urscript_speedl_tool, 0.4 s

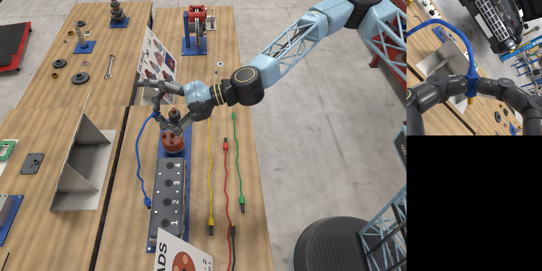R -161 621 611, -96 28 -7, -26 -74 62, 8, tips 0 -20 159, 30 94 177, 0 12 160, -30 94 177. Camera 1928, -3 77 64, 100 3 0

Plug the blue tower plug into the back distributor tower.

speedl(in_tool([0.000, 0.000, 0.000, 0.00, 0.00, 0.00]), a=5)
rq_move(255)
set_thumb([0.000, 0.000, 0.000])
set_index([0.000, 0.000, 0.000])
set_middle([0.000, 0.000, 0.000])
set_ring([0.000, 0.000, 0.000])
